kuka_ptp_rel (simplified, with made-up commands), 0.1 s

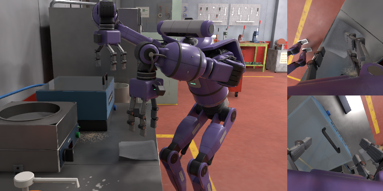R joints 149 63 -89 87 -65 98 -124, 623 -86 241, 0 0 -100, 0 100 0, 128. L joints 111 63 -54 68 84 -104 -60, 730 256 94, -1 -1 -100, 100 0 -1, 67. Torso joints 283. Camera 1349 853 425, -69 -68 -25, -70 71 1

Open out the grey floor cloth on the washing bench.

R: GRIP(128.0)
L: PTP_REL {A1 0.08, A2 -1.37, A3 -0.35, A4 -1.83, A5 -0.78, A6 0.61, A7 -0.63}
L: GRIP(32.9)
